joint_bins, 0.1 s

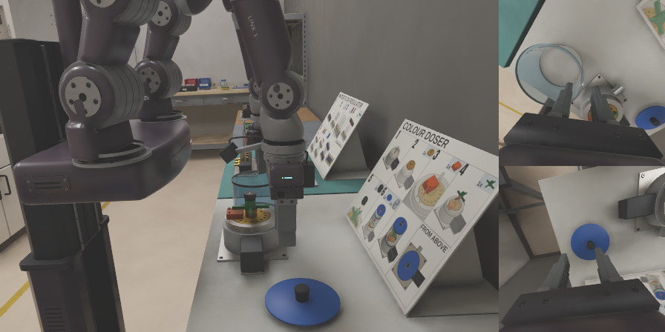R joints 12 20 23 121 0 17 -12, 349 -250 162, -1 0 -100, 0 100 0, 50. L joints -11 17 31 121 1 11 -139, 336 136 144, 1 0 -100, 52 -86 1, 36. Torso joints 831. Base. Camera 305 -812 443, -2 96 -29, 100 0 -5

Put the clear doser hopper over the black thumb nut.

128 128 128 128 128 128 128 135 128 133 131 125 128 123 128 97 128 128 128 128
